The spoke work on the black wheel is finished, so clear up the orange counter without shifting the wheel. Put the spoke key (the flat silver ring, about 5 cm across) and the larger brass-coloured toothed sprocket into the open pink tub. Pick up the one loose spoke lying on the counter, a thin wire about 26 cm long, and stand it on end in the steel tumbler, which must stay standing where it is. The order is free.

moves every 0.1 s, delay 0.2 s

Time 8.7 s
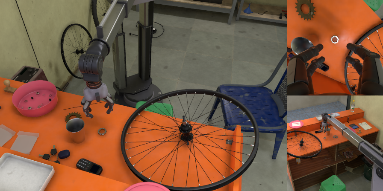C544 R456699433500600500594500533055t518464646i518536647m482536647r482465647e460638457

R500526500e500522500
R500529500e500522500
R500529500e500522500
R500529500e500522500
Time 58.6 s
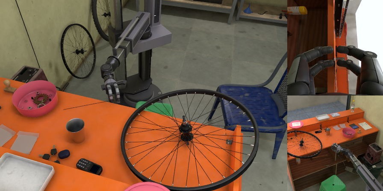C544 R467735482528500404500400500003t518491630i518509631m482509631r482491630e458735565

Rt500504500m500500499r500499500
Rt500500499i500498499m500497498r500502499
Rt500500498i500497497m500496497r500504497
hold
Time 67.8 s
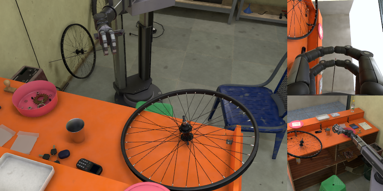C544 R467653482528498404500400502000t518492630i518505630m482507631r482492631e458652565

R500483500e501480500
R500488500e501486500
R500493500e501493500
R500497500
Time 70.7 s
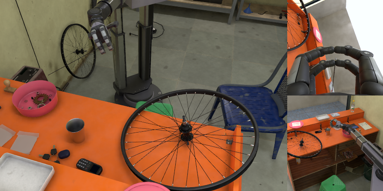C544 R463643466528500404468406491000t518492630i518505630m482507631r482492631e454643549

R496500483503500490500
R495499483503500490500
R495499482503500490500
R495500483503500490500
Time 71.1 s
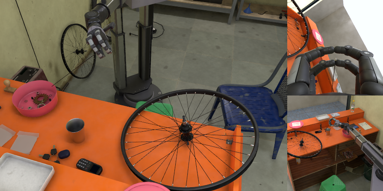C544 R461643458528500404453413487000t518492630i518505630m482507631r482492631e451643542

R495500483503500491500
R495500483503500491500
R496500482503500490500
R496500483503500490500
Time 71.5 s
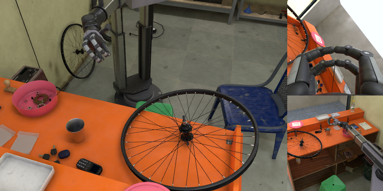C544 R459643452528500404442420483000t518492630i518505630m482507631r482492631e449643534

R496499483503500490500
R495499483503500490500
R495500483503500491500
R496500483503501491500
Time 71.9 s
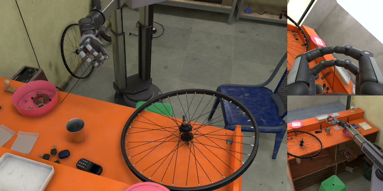C544 R457643444528500404431431480000t518492630i518505630m482507631r482492631e447643527

R496500483503501490500
R496500483503500490500
R495500484503500490500
R496499485502500491500
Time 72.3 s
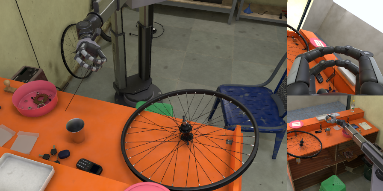C544 R455643436527500404421443478000t518492630i518505630m482507631r482492631e446643519

R497499486502500492500
R497500488502500493500
R498500490502500494500
R498500491502500495500
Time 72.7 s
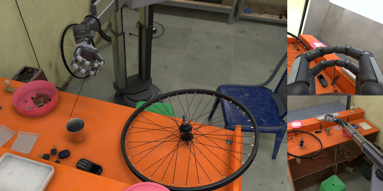C544 R453643430527500404414455476000t518492630i518505630m482507631r482492631e444643513

R498500492501500496500
R498500495501500497500
R499500497
R500500498500500499500
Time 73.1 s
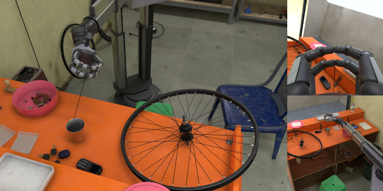C544 R453643427527500404412460475000t518492630i518505630m482507631r482492631e443643510

hold
hold
R500500500500500500500
hold
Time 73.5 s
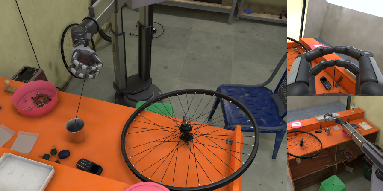C544 R453643426527500404412461475000t518492630i518505630m482507631r482492631e443643509

hold
hold
hold
hold
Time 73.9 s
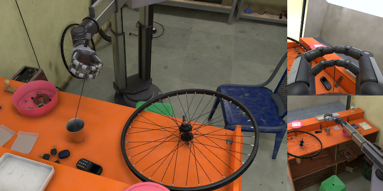C544 R453643426527500404411461475000t518492630i518505630m482507631r482492631e443643509

hold
hold
hold
hold
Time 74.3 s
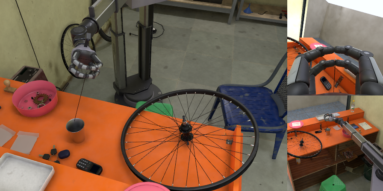C544 R453643426527500404412461475000t518492630i518505630m482507631r482492631e443643509

hold
hold
hold
hold
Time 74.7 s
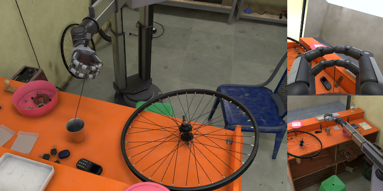C544 R453643426527500404412461475000t518492630i518505630m482507631r482492631e443643509

R500505500e500505500
R500513500e500513500
R500521500e500519500
R500526500e500522500
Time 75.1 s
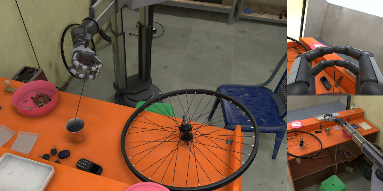C544 R453647426527500404412461475000t518492630i518505630m482507631r482492631e443646509

R500530500e500523500
R500528500e500522500
R500525500e500522500
R500524500e500522500
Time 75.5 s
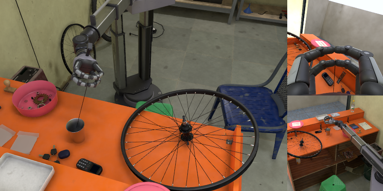C544 R453658426527502404412461474000t518492630i518505630m482507631r482492631e443656509

R500524500e500522500
R500523500e500521500
R500518500e500522500
R500511500e500514500
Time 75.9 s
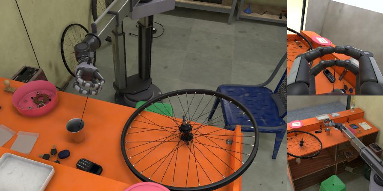C544 R453666426527501404412461474000t518492630i518505630m482507631r482492631e443666509

hold
hold
hold
hold
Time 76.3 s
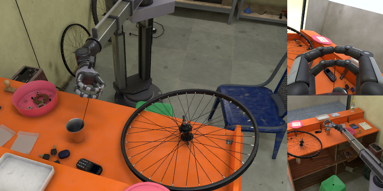C544 R453669426527500404411461475000t518492630i518505630m482507631r482492631e443669509

hold
hold
hold
R500501500
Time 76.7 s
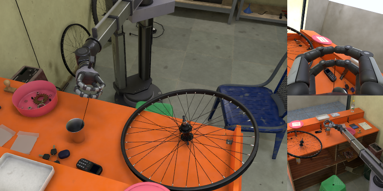C544 R453669426527500404412461475000t518492630i518505630m482507631r482492631e443669509

R500502500
R500503500
R500504500e500504500
R500505500e500505500
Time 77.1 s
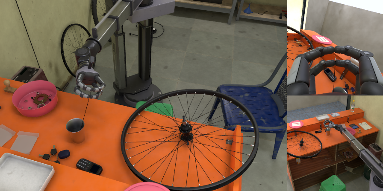C544 R453670426527500404412461475000t518492630i518505630m482507631r482492631e443670509

R500505500e500505500
R500504500e500504500
R500504500e500504500
R500504500e500503500
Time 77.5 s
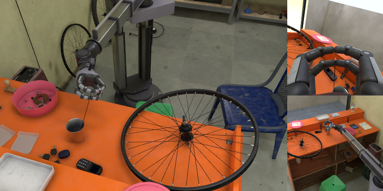C544 R453672426527500404411461475000t518492630i518505630m482507631r482492631e443672509

hold
R500501500
R500501500
hold
hold
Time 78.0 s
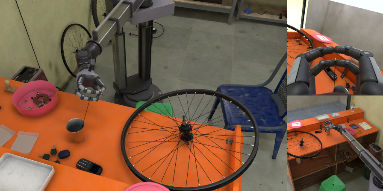C544 R453673426527500404412461475000t518492630i518505630m482507631r482492631e443673509

hold
Rt500499500i500500499m500499499r500501499
Rt500496500i500505500m500504499r500497499
Rt500494501i500509501m500507500r500493500
Rt500494501i500509501m500508500r500493500
Rm500505501
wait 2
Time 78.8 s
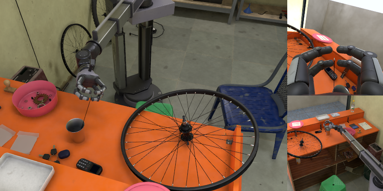C544 R453673426527500404412461475012t518486631i518513631m482514630r482486630e443673509

Rt500499500i500501500m500502500r500499500
Rt500494500i500507500m500507500r500493500
Rt500493500m500507500
hold
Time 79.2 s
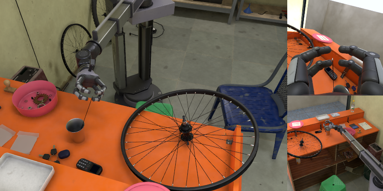C544 R453673426527500404412461475018t518483631i518517631m482517631r482483630e443673509

hold
hold
Ri500501500r500499500
Rt500494500i500506500m500506500r500494500
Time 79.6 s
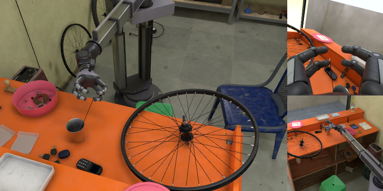C544 R453673426527500404412461475029t518477631i518522631m482522631r482478631e443673509

Rt500491501i500509500m500509500r500491500
hold
Rt500496500
hold
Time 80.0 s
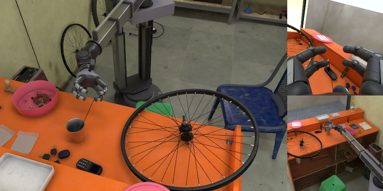C544 R453673426527500404412461475044t518470631i518529631m482529631r482471631e443673509

hold
hold
Rt500497504i500506506m500506506r500494506
Rt500493510i500509512m500509512r500492512
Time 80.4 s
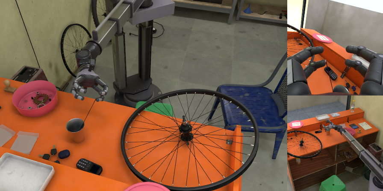C544 R453673426527500404412461475047t518468631i518531631m482531631r482469631e443673509

Rt500492511i500509511m500509511r500491511
Rr500495507
Rt500497503
Rt500497502
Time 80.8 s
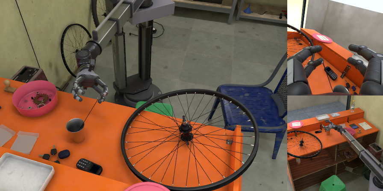C544 R453673426527500404412461475065t518460642i518541643m482541643r482459643e443673509

Rt501500500
Rt500499500
Rt500496502i500504503m500504503r500496503
Rt500490503i500510503m500510503r500490503
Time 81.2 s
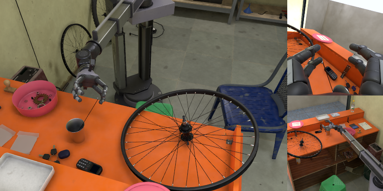C544 R453673426527500404412461475067t519459644i518541643m482541643r482458644e443673509

Rt500487502i500513502m500513502r500487502
Ri500510501m500510501
Rt500495500
hold
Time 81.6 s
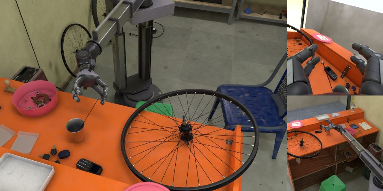C544 R453673426527500404412461475092t518446646i518554646m482554646r482446647e443673509

hold
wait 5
R499500503t500497500i500503500m500503500r500497500
R498500508t500492500i500508500m500508500r500491500
R496500514t500489501i500513500m500513500r500486500
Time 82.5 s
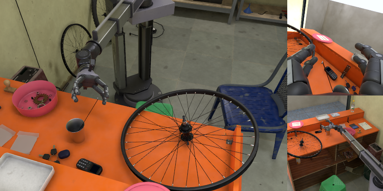C544 R452673427527500404412461475099t518443647i518557647m482557647r482443646e443673510

R494500520t500488501i500515500m500515500r500485500
R493501525
R492501527t500493499
R491500529r500499500
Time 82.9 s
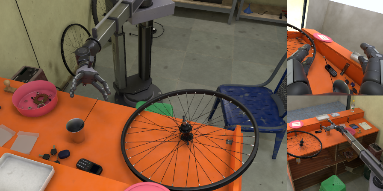C544 R450673437527500404412461475126t518429647i518574646m482574647r482427646e441673518

R492499529
R492500530
R491500529
R491500529
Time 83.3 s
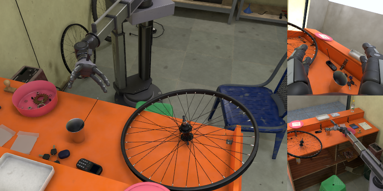C544 R447673448527500404411461475126t518426646i518574647m482574647r482426646e438673530

R492500528
R493500526
R494500523
R495500516
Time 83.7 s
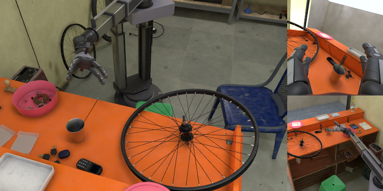C544 R443673461527500404411461475126t518426646i518574647m482574647r482426646e436673542

R497500509
R499500504
hold
hold
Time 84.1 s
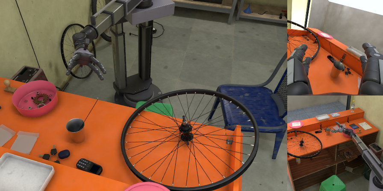C544 R441673465527500404411461475126t518426646i518574647m482574647r482426646e435673547

hold
R500500500
hold
hold
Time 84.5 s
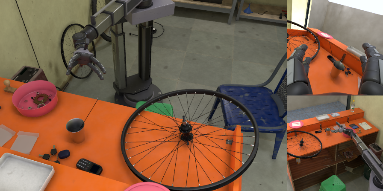C544 R441673465527500404411461475126t518426646i518574647m482574647r482426646e435673547

hold
hold
hold
hold
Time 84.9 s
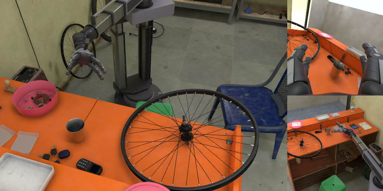C544 R441673465527500404411461475126t518426646i518574647m482574647r482426646e435673547

done
